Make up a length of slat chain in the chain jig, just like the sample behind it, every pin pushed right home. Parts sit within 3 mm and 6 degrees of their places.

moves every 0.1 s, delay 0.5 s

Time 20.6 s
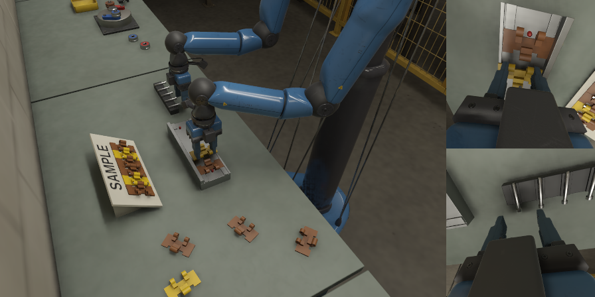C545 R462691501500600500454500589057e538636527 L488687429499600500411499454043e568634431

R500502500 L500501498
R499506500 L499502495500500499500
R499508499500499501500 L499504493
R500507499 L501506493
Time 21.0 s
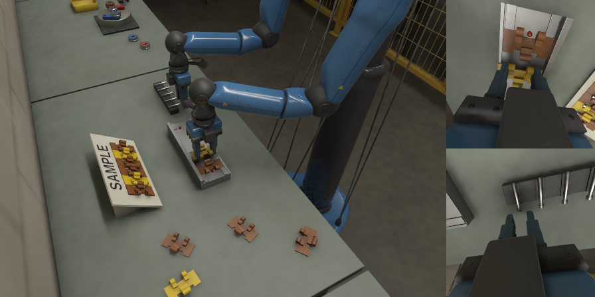C545 R462691501500600500454500589023e538636527 L488687429499600500411499454043e568634431

R500505500 L503507493
R500502500 L503505494
L502503496
hold
hold
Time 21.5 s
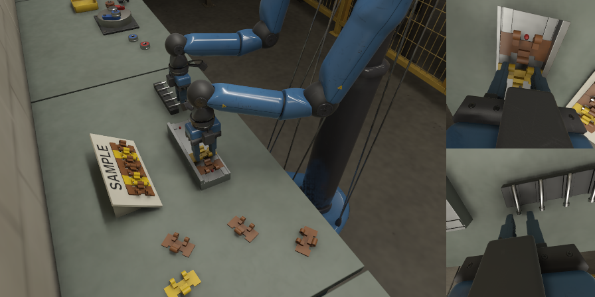C545 R462693501500600500453500588023e538636527 L488689427501600500411501454043e567634430

hold
R500500500500500500476 L500500500500500500515
hold
hold
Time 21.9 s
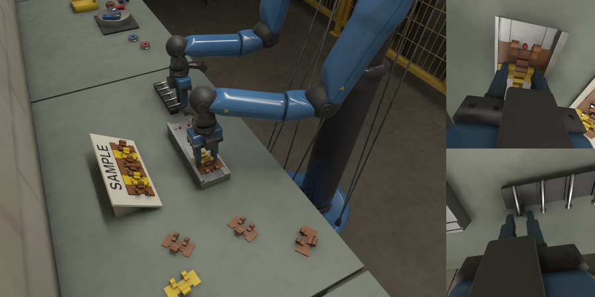C545 R462694501499600500453500588023e538636527 L489690425500600500411500454043e569634430

hold
L500500500
hold
R500496500 L500495500
R500489500 L500486500
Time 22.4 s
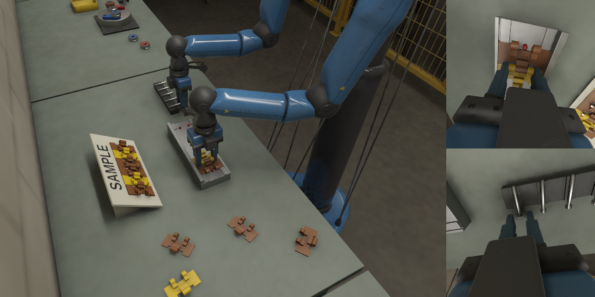C545 R462694501499600500453500588009e538636527 L489690425500600500411500454048e569634430

R505483493 L498483491500502500500
R514479480 L495486476500506500500
R521482468 L493491466500510500500
R526488461 L492496462500514500500
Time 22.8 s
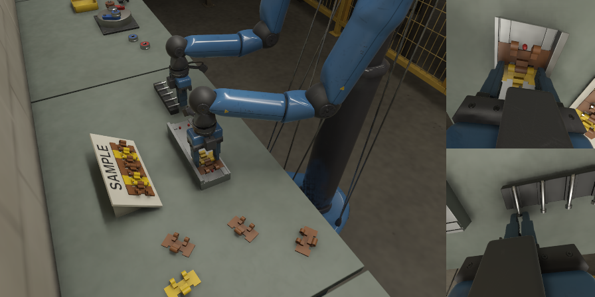C545 R462694501499600500453500588008e538636527 L489690425500600500411500454058e569634430

R528494459500500499500 L491498461500516500500
R528498459 L491499462500516500500
R527500459 L491500463499516500500
R528500458 L491500463499516500500
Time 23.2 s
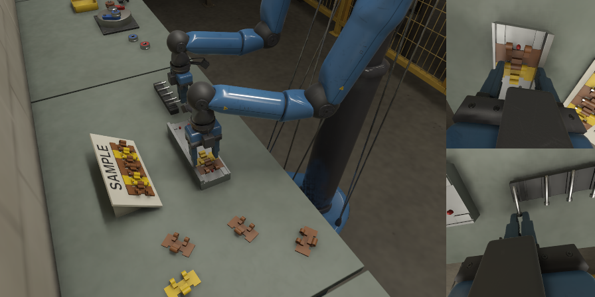C545 R466686495499600500453500588008e540636527 L487684418500600500409500460058e566633428

R528500458 L492499462500516500500
R528500458 L492499462500516500500
R528500458 L491500462500516500500
R528500458 L491501462500516500500
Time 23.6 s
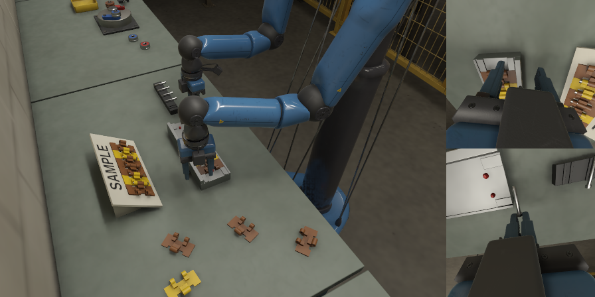C545 R479684477499600501453499588008e542636525 L484683401500600500402500483058e559631422

R527501458 L491503463499516500500
R527502458 L491505463499516501500
R526504462 L492509466500514501500
R522506468 L494515470500511500500
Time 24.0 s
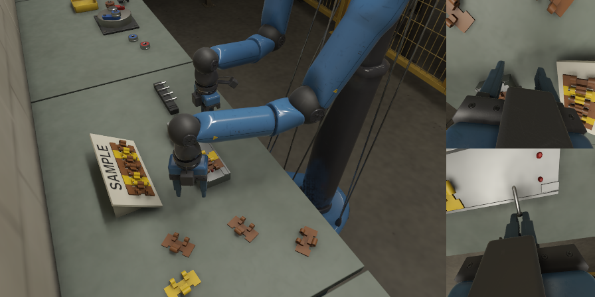C545 R492684459499600501453499588008e542636520 L480683384500600500400500508058e552627414

R514509478 L496515480499508500500
R505513490 L498509492
R501512499 L499504499
L500501501
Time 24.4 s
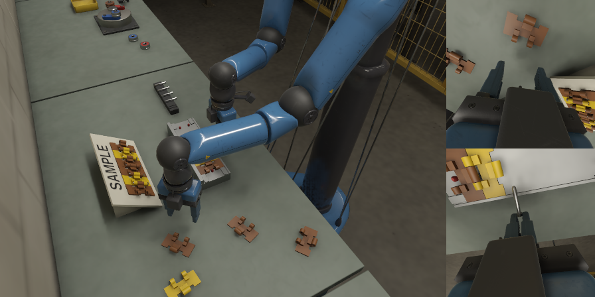C545 R504685441500600501453499588008e540634511 L477686367500600500405500532058e545620405

hold
hold
hold
R497500498 L500508499
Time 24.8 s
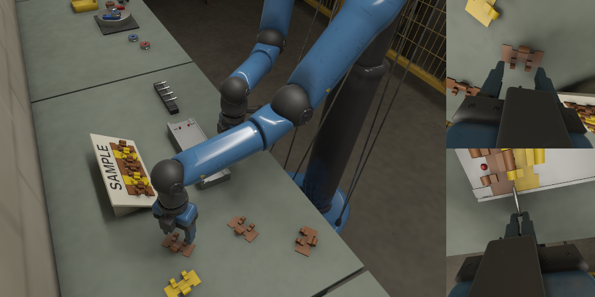C545 R509690433500600500453500588008e540633507 L475691360500600500409500541058e542616401

R495499496 L500515499501500500500
R493499496 L500515500
R491500495 L500511500
R488500494 L500505500
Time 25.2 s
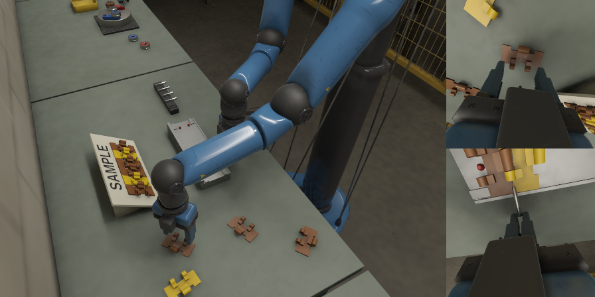C545 R509690434500600500453500588008e540633507 L475691360500600500408500540058e542616401

R485499493
R484499492
R485500492
R488500494
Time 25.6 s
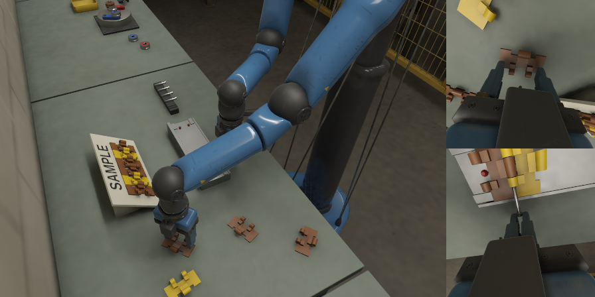C545 R507690432500600500453500588008e539632505 L475697360500600501408500540058e540614400

R492499496
hold
R500499500
hold
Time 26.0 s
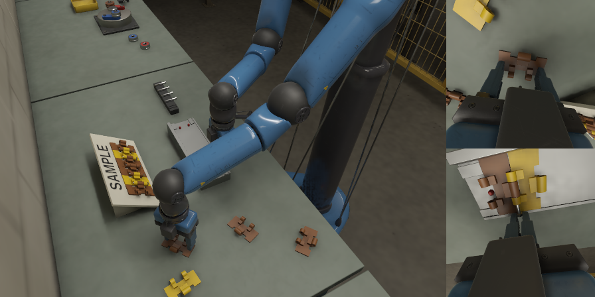C545 R500690429500600500453500588008e535630500 L475698360500600501408500540058e540614400

R500500500
hold
hold
R500500500500500500515 L500500500500500500460
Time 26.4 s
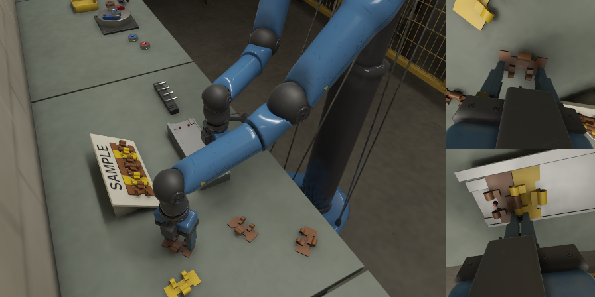C545 R498690427500600500453500588008e534629499 L475698360500600501408500540058e540614400

L500500500500500500460
L500499500500500500460
L500499500500500500460
L500500500500500500490
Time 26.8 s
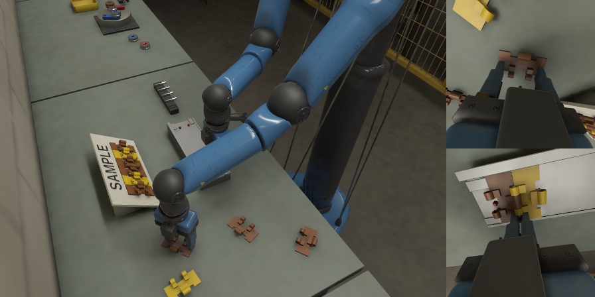C545 R498690427500600500453500588008e534629499 L475698360500600501408500540058e540614400

L500500500500500500490
R501495501 L500495501500500500490
R502487501 L500487500
R499484509 L500481503500504500500
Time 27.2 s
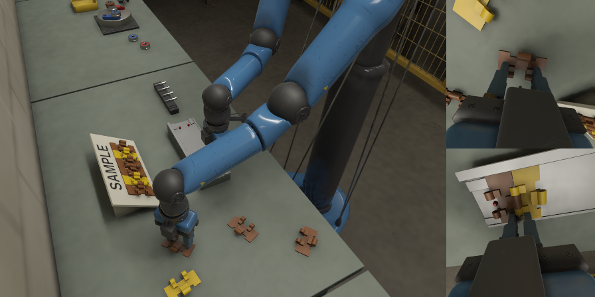C545 R498690427500600500453500588023e534629499 L475698360500600501408500540043e540614400

R492487523 L501480509500511500500
R486492532 L503482515500517500500
R483496535 L502484518500518500500
R483498535 L502486519500518500500
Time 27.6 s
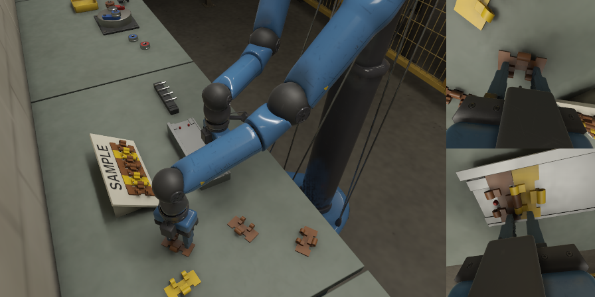C545 R498688427500600500453500588023e534629499 L475695360500600501408500540043e540615400

R483499535 L503489519500518500500
R484500534 L503491520500518500500
R484500534 L503493521500518500500
R484500535 L503495522500518499500
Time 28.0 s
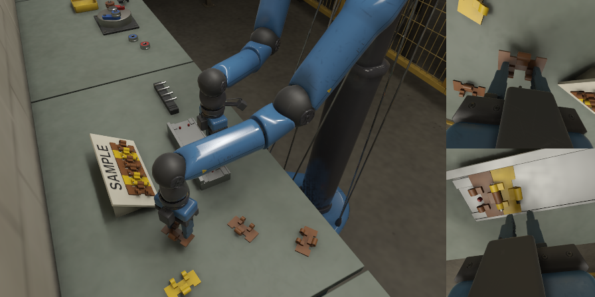C545 R493684440500600500453500588023e535632507 L476687365500600500420500559043e544620405

R484500535 L503496523500518500500
R484500535 L503498523500518500500
R483499535 L503499523500518500500
R483500535 L503499523501518500500
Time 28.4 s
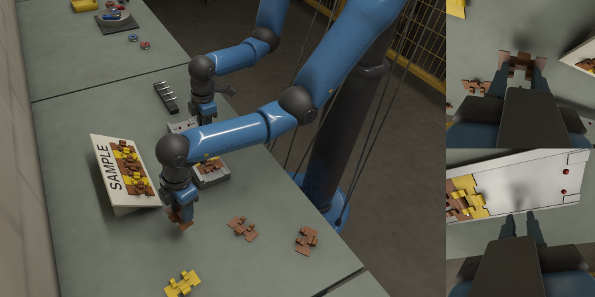C545 R485683455500600500453500588023e537634515 L477683374500600500439500579043e548624410

R484500534 L503500522501517500500
R484500534 L503500522500518500500
R484500535 L503499523500518500500
R484500535 L503500523500518500500
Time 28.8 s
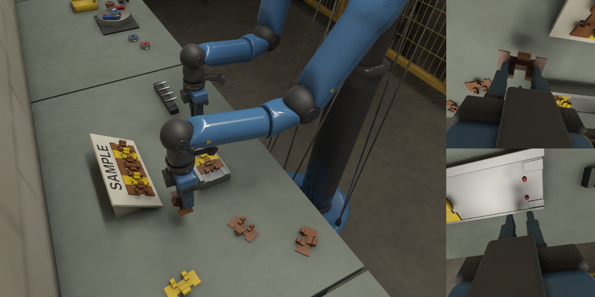C545 R477683471500600500453500588023e538635521 L478682384500600500464500593043e552627415

R484500534 L503500523500518500500
R483502534 L503500523500518500500
R483504534 L503499523500517500500
R485508532 L503500522500517500500
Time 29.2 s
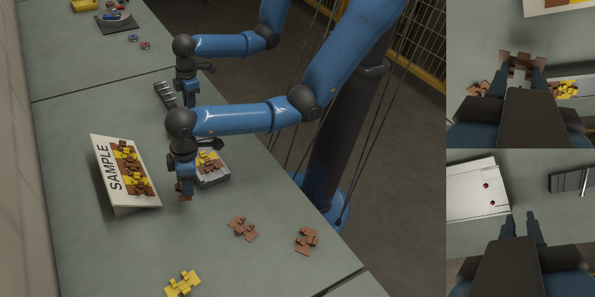C545 R469683488500600500453500588023e538636525 L479682396500600500494500600043e555629420

R487513528 L503500522500518500500
R491514520 L503500523500518500500
R496509509 L503499523501518500500
R499504502 L504500523501518499500
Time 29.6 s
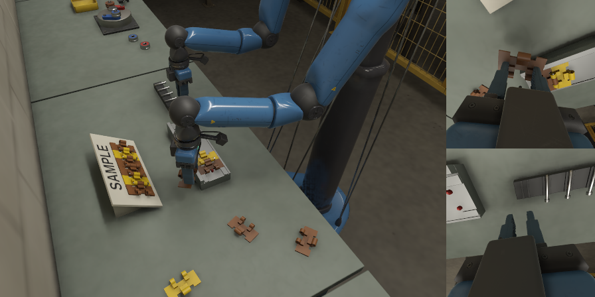C545 R462684501500600500453500588023e537636527 L480682405500600500519500598043e558630424

L503500522500518500500
L503500522500518500500
L503500523500518500500
R500500500 L503501523500518500500
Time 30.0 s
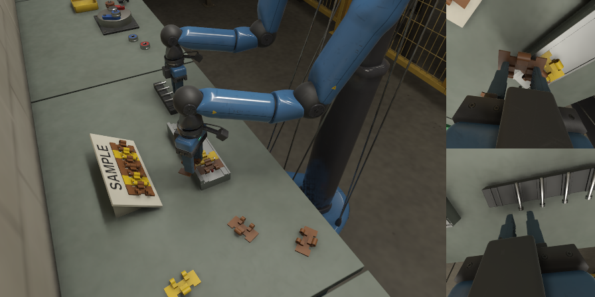C545 R458690510500600500453500588023e535636528 L481682415500600500545500589043e560631427

L503502523500518500500
L503503523501518500500
L503505522501518500500
L502508516500513500500
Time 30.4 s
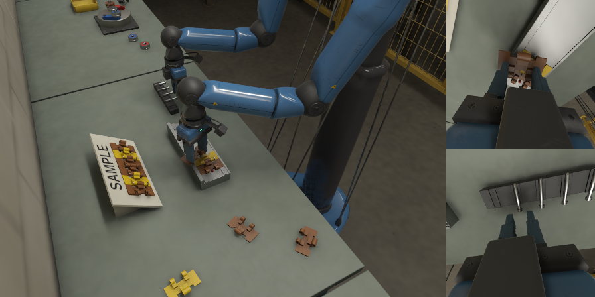C545 R458690510500600500453500588023e535636528 L482682425500600500568500573043e561632430

L501510507500506500500
L501509501
hold
hold
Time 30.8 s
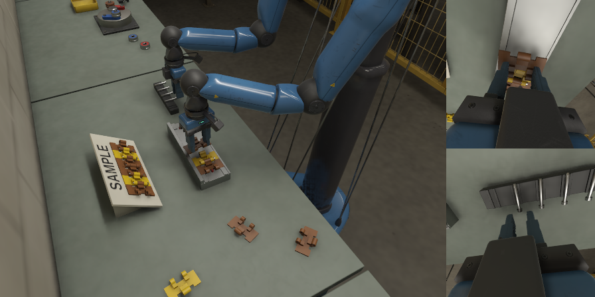C545 R457690510500600500453500588023e535636528 L483684435500600500586500551043e563633433

hold
R501505500500501500500 L498501498499500500500
R501510501 L497503496
R500510501 L500505495
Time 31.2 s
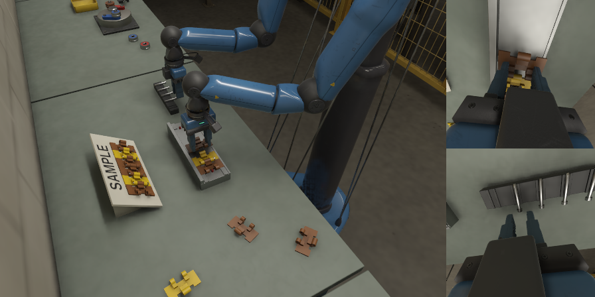C545 R457690510500600500453500588023e535636528 L484687437500600500589500546043e563633433

R500507500 L502506494
L503506493
L503504494
hold
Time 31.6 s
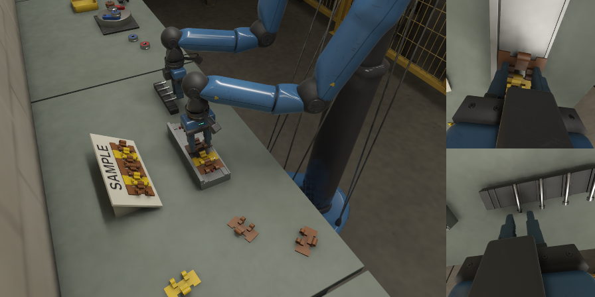C545 R458692510500600500454500589023e535636528 L483688436500600499589500546043e563633433

hold
L500500500
hold
R500500500500500500476 L500500500499500500515
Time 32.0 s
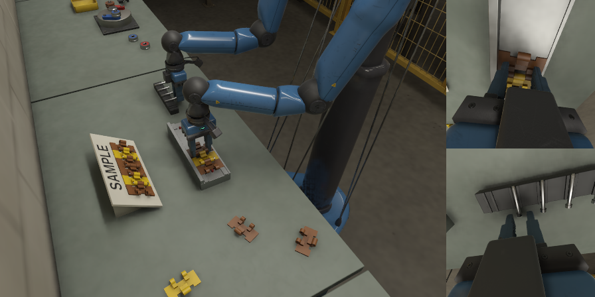C545 R458694510500600500454500589023e535636528 L484690434500600499589500547043e564633432

hold
hold
hold
hold
hold
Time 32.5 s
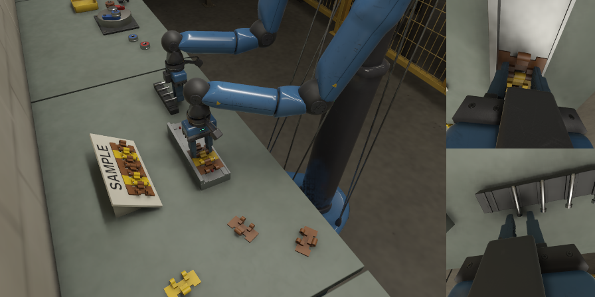C545 R458694510500600500454500589023e535636528 L484690433500600499588500547043e564633432

R500499500 L500498500
R500493500 L500491500
R502486498 L502483498500499500500
R509481487 L513483487500496500500
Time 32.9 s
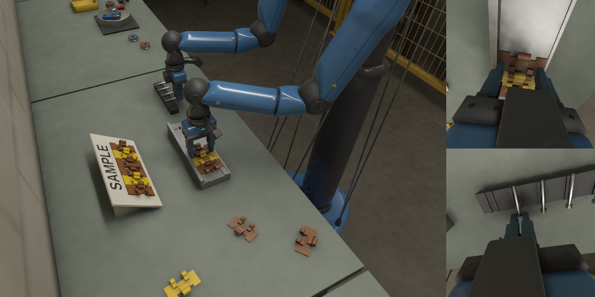C545 R458694510500600500454500589008e535636528 L484690433500600499588500547058e564633432

R517479475 L526489474501493500500
R523484468 L535494466501491500500
R525490465 L538497462500491500500
R524496464 L539499461500491500500
R523499464 L539500461500491500500
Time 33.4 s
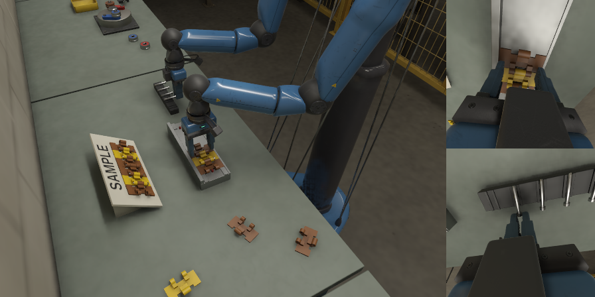C545 R458690509500600500454500589008e536636528 L485685432500600498588501548058e566634432

R523500464 L538501462499491499500
R524500464 L538501462499491499500
R524500464 L538500461500491500500
R524500464 L538500461500492500500
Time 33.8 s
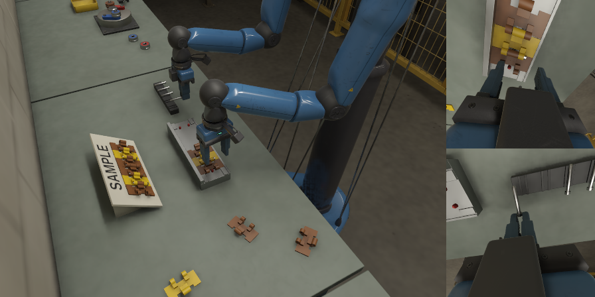C545 R468684495500600501454499589008e541636527 L501683417500600500581500559058e581636430

R524500464 L539500460499492500500
R524500464 L539501461499491499500
R524500464 L538501461500491499500
R524500464499499500500 L538501461500491500500
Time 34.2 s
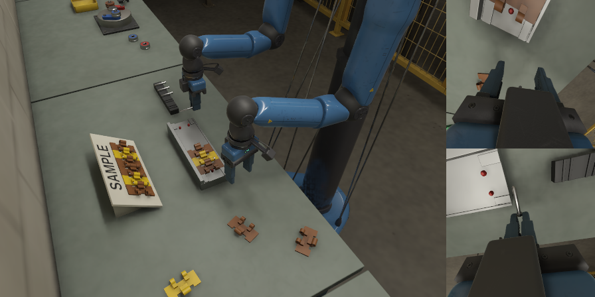C545 R479684479500600501454499589008e543636526 L518683401500600500572500570058e592637432

R523501464 L538505461499491500500
R523501464 L536509462499491499500
R521504468 L529514469499491499500
R518508473 L521518478499492499500
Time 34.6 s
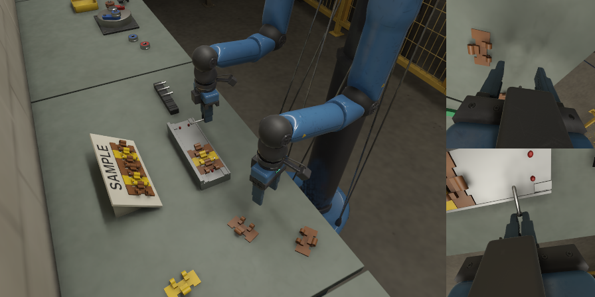C545 R490684463500600501454499589008e542636522 L536683384500600500562500579058e595637436

R510512485 L511514488500495500500
R503513496 L503507496
R500508501 L499503500
L499501501499500499500
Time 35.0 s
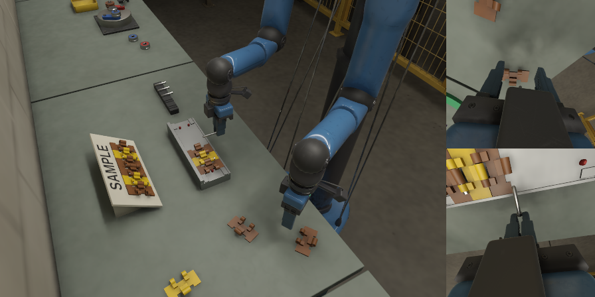C545 R501685447499600500453500588008e541635515 L552686368499600500550500586058e593637435

hold
R500500500
L500501499
R497500498 L500508499
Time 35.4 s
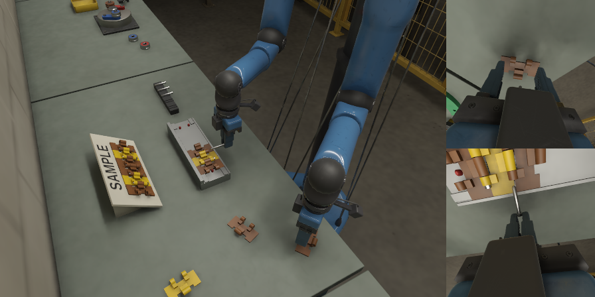C545 R505690442500600500453500588008e541635513 L556691363499600501545500589058e592637435

R495500497 L500514500500501500500
R493500497 L500514500
R491499496 L500511500
R488499494 L500506500
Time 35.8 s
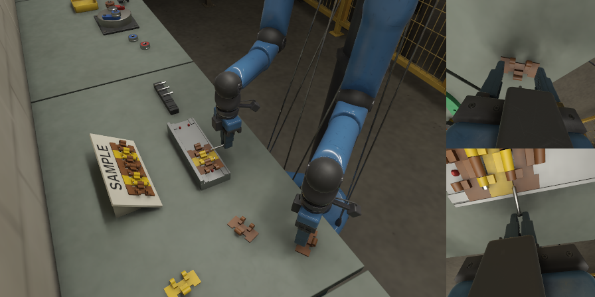C545 R505690442500600500453500588008e541635513 L556691363500600500545500589058e592637435

R485500493
R483500492
R484500492
R488499494
